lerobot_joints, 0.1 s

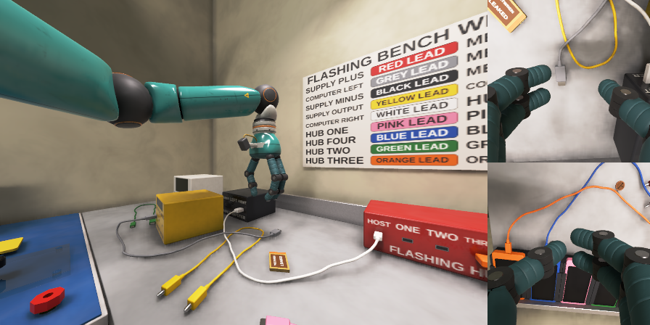R joints 97 121 -53 119 118 -99 -51, 339 -420 233, 0 0 -100, 18 98 0, 4, tips 0 -11 146, 12 10 147, -12 10 147. L joints 106 50 -63 78 -90 99 114, 583 140 112, -1 0 -100, 47 89 0, 42, tips 0 35 146, 12 -23 147, -12 -24 147. Torso joints 407. Base. Head 22 0. Camera 183 34 188, 93 37 0, 37 -93 0
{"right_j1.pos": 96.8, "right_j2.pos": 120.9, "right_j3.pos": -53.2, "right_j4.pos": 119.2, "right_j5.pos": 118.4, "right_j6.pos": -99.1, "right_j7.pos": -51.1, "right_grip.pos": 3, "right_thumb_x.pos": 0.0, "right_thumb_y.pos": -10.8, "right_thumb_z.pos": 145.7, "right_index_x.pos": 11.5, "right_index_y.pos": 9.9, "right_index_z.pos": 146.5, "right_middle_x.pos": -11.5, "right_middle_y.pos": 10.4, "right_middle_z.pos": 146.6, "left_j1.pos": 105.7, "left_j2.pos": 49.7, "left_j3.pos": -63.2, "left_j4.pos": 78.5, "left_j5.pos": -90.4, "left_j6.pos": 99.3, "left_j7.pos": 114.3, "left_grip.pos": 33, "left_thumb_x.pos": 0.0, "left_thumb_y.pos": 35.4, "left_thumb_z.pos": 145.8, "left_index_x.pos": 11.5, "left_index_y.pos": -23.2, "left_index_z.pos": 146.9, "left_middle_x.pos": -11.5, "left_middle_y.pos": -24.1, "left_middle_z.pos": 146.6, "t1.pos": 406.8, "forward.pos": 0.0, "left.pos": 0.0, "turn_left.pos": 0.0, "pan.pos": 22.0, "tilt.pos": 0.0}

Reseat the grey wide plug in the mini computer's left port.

{"right_j1.pos": 96.8, "right_j2.pos": 121.0, "right_j3.pos": -53.2, "right_j4.pos": 119.1, "right_j5.pos": 118.5, "right_j6.pos": -99.1, "right_j7.pos": -51.2, "right_grip.pos": 3, "right_thumb_x.pos": 0.0, "right_thumb_y.pos": -10.7, "right_thumb_z.pos": 145.8, "right_index_x.pos": 11.5, "right_index_y.pos": 9.8, "right_index_z.pos": 146.5, "right_middle_x.pos": -11.5, "right_middle_y.pos": 10.3, "right_middle_z.pos": 146.6, "left_j1.pos": 104.1, "left_j2.pos": 46.0, "left_j3.pos": -64.6, "left_j4.pos": 75.6, "left_j5.pos": -92.8, "left_j6.pos": 96.1, "left_j7.pos": 114.2, "left_grip.pos": 23, "left_thumb_x.pos": 0.0, "left_thumb_y.pos": 23.4, "left_thumb_z.pos": 145.8, "left_index_x.pos": 11.5, "left_index_y.pos": -20.6, "left_index_z.pos": 146.8, "left_middle_x.pos": -11.5, "left_middle_y.pos": -20.9, "left_middle_z.pos": 146.6, "t1.pos": 406.8, "forward.pos": 0.0, "left.pos": 0.0, "turn_left.pos": 0.0, "pan.pos": 21.8, "tilt.pos": 0.0}
